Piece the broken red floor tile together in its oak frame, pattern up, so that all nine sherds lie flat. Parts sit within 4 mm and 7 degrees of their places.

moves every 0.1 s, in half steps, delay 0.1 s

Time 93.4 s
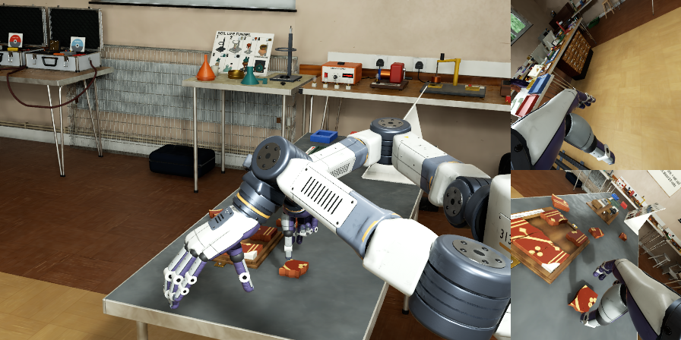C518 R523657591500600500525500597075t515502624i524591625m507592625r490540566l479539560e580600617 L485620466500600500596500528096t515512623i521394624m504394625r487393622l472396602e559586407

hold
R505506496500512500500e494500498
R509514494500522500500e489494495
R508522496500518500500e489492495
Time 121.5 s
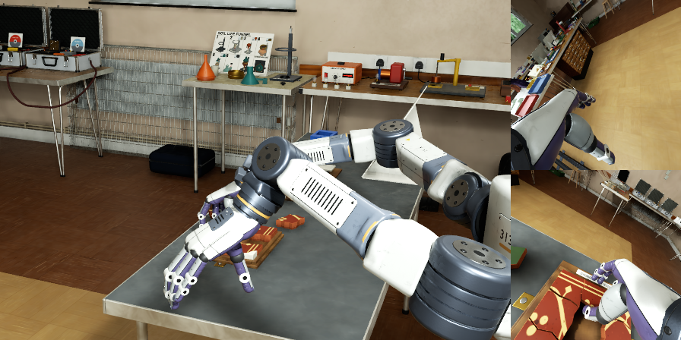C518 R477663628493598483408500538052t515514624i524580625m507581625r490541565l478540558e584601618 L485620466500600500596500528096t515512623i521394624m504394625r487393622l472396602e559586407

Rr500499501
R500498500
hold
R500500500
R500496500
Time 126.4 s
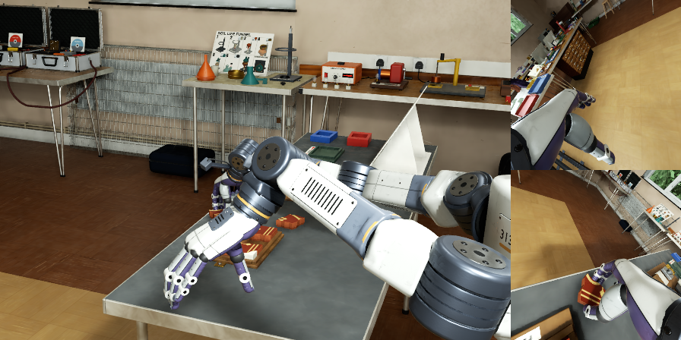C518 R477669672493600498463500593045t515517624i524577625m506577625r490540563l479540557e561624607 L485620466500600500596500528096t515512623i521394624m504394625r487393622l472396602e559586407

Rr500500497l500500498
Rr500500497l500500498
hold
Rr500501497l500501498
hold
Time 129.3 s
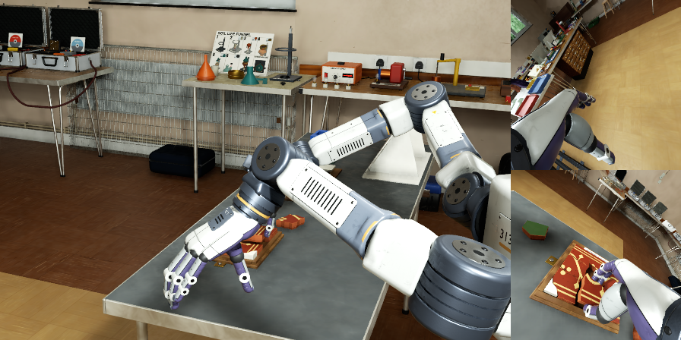C518 R501661621496600493409499541045t515516624i524576625m507576625r490542556l478542551e601579616 L485620466500600500596500528096t515512623i521394624m504394625r487393622l472396602e559586407

hold
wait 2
R502500501500498500500
R502502501
R502504501
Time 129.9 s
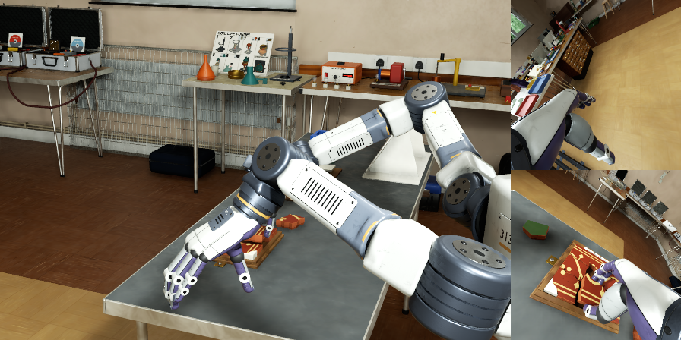C518 R502661621497600493408500540045t515516624i524576625m507576625r490542556l478542551e601579616 L485620466500600500596500528096t515512623i521394624m504394625r487393622l472396602e559586407

R500506500
R500508500
R500508500
R500508500
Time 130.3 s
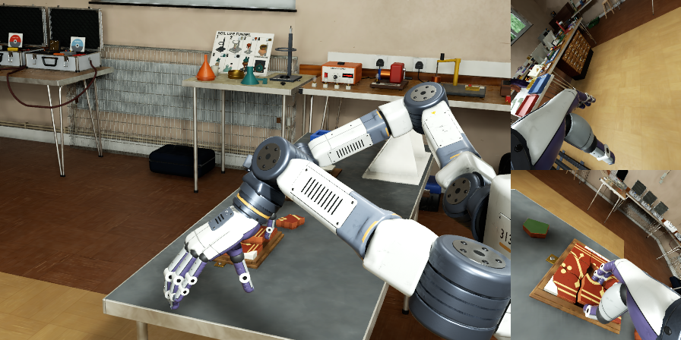C518 R502662621497600493408500540045t515516624i524576625m507576625r490542556l478542551e601580617 L485620466500600500596500528096t515512623i521394624m504394625r487393622l472396602e559586407

R501508498
R501508498
R500510500
R500510500
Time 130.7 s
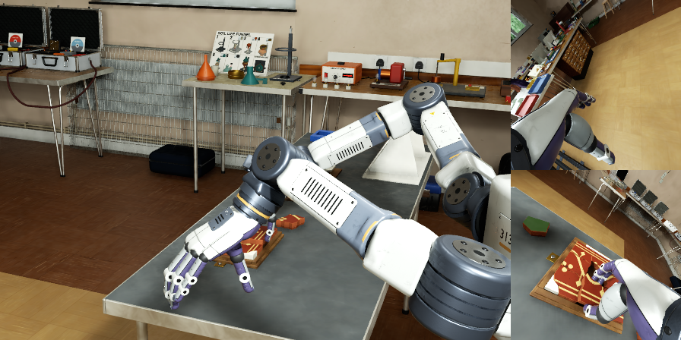C518 R502664621497600493408500540045t515516624i524576625m507576625r490542556l478542551e600580617 L485620466500600500596500528096t515512623i521394624m504394625r487393622l472396602e559586407

R500510500
R500508500
hold
hold
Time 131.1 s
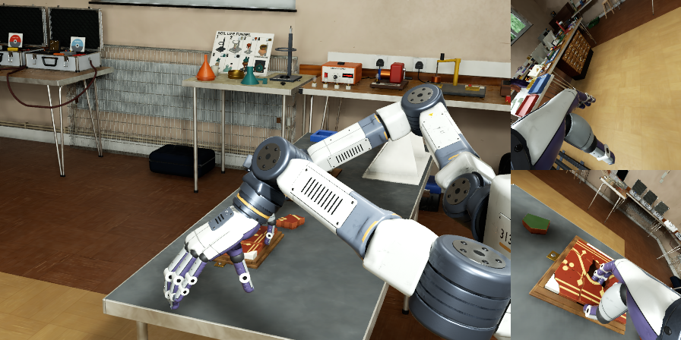C518 R502666621497600493408500540045t515516624i524576625m507576625r490542556l478542551e600581617 L485620466500600500596500528096t515512623i521394624m504394625r487393622l472396602e559586407

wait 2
R501500498
hold
R503500500
R503500500
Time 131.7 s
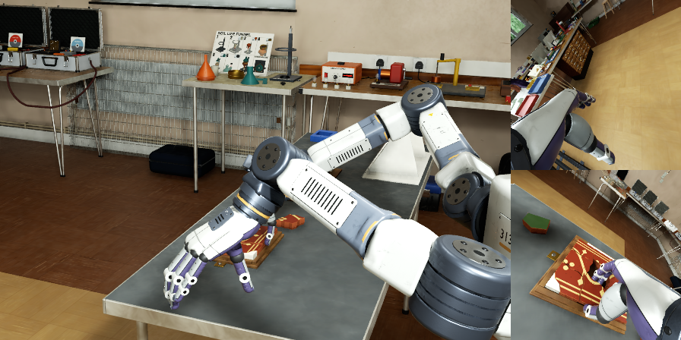C518 R502666621497600493408500540045t515516624i524576625m507576625r490542556l478542551e600581617 L485620466500600500596500528096t515512623i521394624m504394625r487393622l472396602e559586407

hold
hold
R500500500
R500502500
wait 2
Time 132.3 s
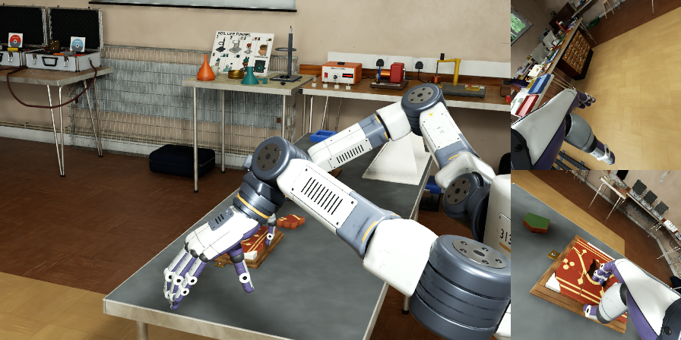C518 R502666621497600493408500540045t515516624i524576625m507576625r490542556l478542551e600581617 L485620466500600500596500528096t515512623i521394624m504394625r487393622l472396602e559586407

R500502500
hold
hold
R500500500
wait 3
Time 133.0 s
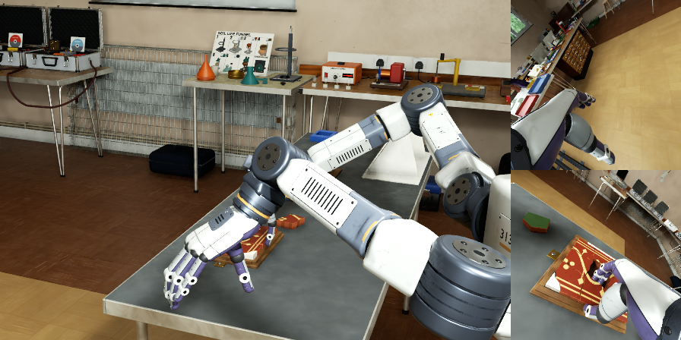C518 R502666621497600493408500540045t515516624i524576625m507576625r490542556l478542551e600581617 L485620466500600500596500528096t515512623i521394624m504394625r487393622l472396602e559586407

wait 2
Rt501513498i499494499m499494499
Rt500501500i500499500m500499500
Rt500498500i500502500m500502500
hold
Rt500499500i500501500m500501500
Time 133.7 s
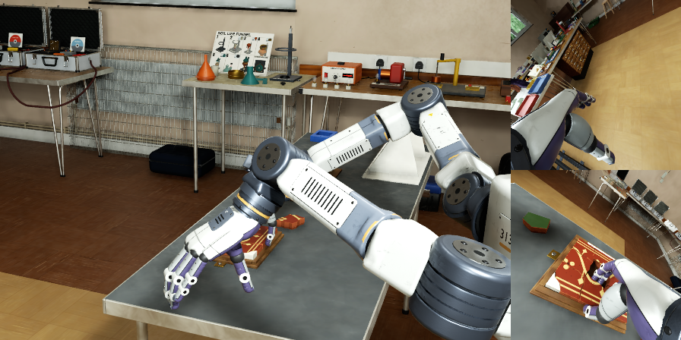C518 R502666621497600493408500540048t515514624i524578625m506578625r490542556l478542551e600581617 L485620466500600500596500528096t515512623i521394624m504394625r487393622l472396602e559586407

Rt500497500i500502500m500502500
Ri500502500
R500500500500502500500r500500501l500500501
Rt500496500i500505500m500504500r500500503l500498504
Rt500497500m500504500r500499503l500499503
